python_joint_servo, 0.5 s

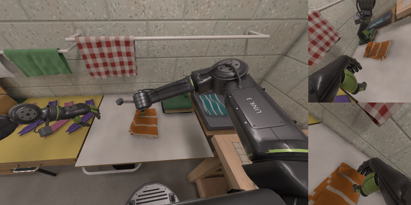R joints 99 13 -114 100 53 -74 107, 520 -6 113, 6 -1 -100, 99 -13 6, 39, tips 15 20 125, 21 74 126, 4 74 126, -13 75 122, -27 76 110. L joints 61 77 -68 113 103 -42 -28, 449 254 150, 12 -17 -98, -59 78 -20, 41, tips 15 -19 124, 21 -75 126, 4 -75 125, -13 -75 121, -28 -77 110. Torso joints 436. Base. Head -8 45. Camera 104 -9 587, 70 -10 -71, -14 -99 0
right.servo_j([1.728, 0.228, -1.992, 1.741, 0.916, -1.284, 1.860])
right.gripper.move(0.039)
right.move_thumb(0.015, 0.020, 0.125)
right.move_index(0.021, 0.074, 0.126)
right.move_middle(0.004, 0.074, 0.126)
right.move_ring(-0.013, 0.075, 0.122)
right.move_little(-0.027, 0.076, 0.110)
left.servo_j([1.070, 1.349, -1.179, 1.969, 1.800, -0.729, -0.489])
left.gripper.move(0.041)
left.move_thumb(0.015, -0.019, 0.124)
left.move_index(0.021, -0.075, 0.126)
left.move_middle(0.004, -0.075, 0.125)
left.move_ring(-0.013, -0.075, 0.121)
left.move_little(-0.028, -0.077, 0.110)
torso.move(0.436)
base.move(0.000, 0.000, 0.000)
head.move(-0.139, 0.785)

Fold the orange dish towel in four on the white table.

right.servo_j([1.740, 0.215, -1.983, 1.953, 0.885, -1.433, 2.034])
right.move_middle(0.004, 0.074, 0.125)
right.move_ring(-0.013, 0.074, 0.122)
right.move_little(-0.027, 0.077, 0.109)
left.servo_j([1.101, 1.278, -1.270, 2.025, 1.598, -0.686, -0.296])
left.move_middle(0.004, -0.074, 0.125)
left.move_ring(-0.013, -0.076, 0.121)
left.move_little(-0.028, -0.078, 0.110)
head.move(-0.142, 0.786)
